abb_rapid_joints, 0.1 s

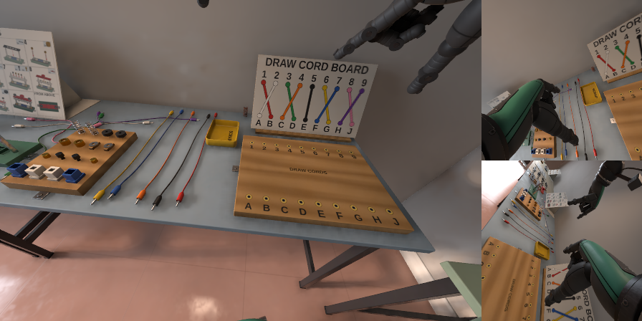R joints 62 105 -3 124 126 -63 -25, 431 -264 1113, 43 -1 -90, 54 81 25, 71, tips 15 -12 123, 15 104 124, 6 44 75, -10 40 66, -21 39 60. L joints 142 10 -79 66 -96 99 -124, 568 -25 1173, 0 0 -100, -100 0 0, 71, tips 15 12 123, 15 -104 124, 6 -43 75, -10 -40 66, -21 -39 60. Torso joints 127. Base. Camera 215 -18 1163, 70 -18 -69, -19 -98 6
T_ROB_R: MoveAbsJ [62.2,104.8,-3.1,123.7,125.8,-62.5,-24.7], vmax, fine, tool0;
T_ROB_R: g_MoveTo 71.0;
T_ROB_R: Set_thumb [15.1,-12.3,123.0];
T_ROB_R: Set_index [15.4,104.0,124.3];
T_ROB_R: Set_middle [6.0,43.6,74.6];
T_ROB_R: Set_ring [-9.7,40.4,66.3];
T_ROB_R: Set_little [-21.1,38.6,59.9];
T_ROB_L: MoveAbsJ [142.1,9.5,-79.0,65.8,-95.9,99.0,-124.4], vmax, fine, tool0;
T_ROB_L: g_MoveTo 70.9;
T_ROB_L: Set_thumb [15.1,12.3,123.0];
T_ROB_L: Set_index [15.2,-103.7,124.4];
T_ROB_L: Set_middle [6.1,-43.5,74.6];
T_ROB_L: Set_ring [-9.7,-39.9,66.1];
T_ROB_L: Set_little [-21.0,-38.7,59.9];
Set_torso [127.5];
Set_base [0.0,0.0,0.0];

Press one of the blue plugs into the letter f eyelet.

T_ROB_R: MoveAbsJ [62.9,103.5,-6.8,126.7,128.8,-53.0,-36.9], vmax, fine, tool0;
T_ROB_R: g_MoveTo 71.4;
T_ROB_R: Set_thumb [14.9,-12.0,123.1];
T_ROB_R: Set_index [15.3,105.4,124.1];
T_ROB_R: Set_middle [6.0,43.6,74.5];
T_ROB_R: Set_ring [-9.8,40.7,66.4];
T_ROB_R: Set_little [-20.9,38.6,59.9];
T_ROB_L: MoveAbsJ [142.2,9.5,-79.0,65.6,-95.9,99.1,-124.4], vmax, fine, tool0;
T_ROB_L: g_MoveTo 71.2;
T_ROB_L: Set_thumb [15.1,12.0,123.1];
T_ROB_L: Set_index [15.9,-105.7,124.2];
T_ROB_L: Set_middle [6.1,-43.5,74.4];
T_ROB_L: Set_ring [-9.8,-40.2,66.2];
T_ROB_L: Set_little [-20.8,-38.6,59.9];
Set_torso [126.7];
Set_base [-0.1,-0.1,0.0];
